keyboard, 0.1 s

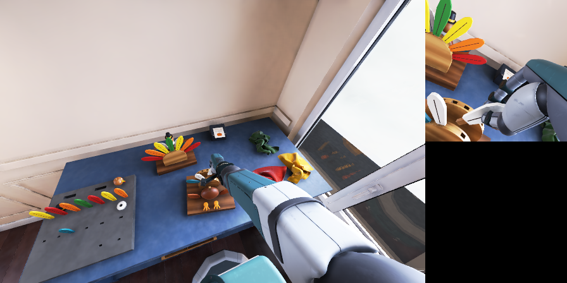R 1 601 334, -16 98 11, -10 -13 99, 2, tips 15 36 124, 22 52 125, 4 55 125. Base. Head 70 50. Camera 855, 0 77 64, 100 0 0

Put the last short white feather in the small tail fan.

> d8 f12 w3 e1 x2
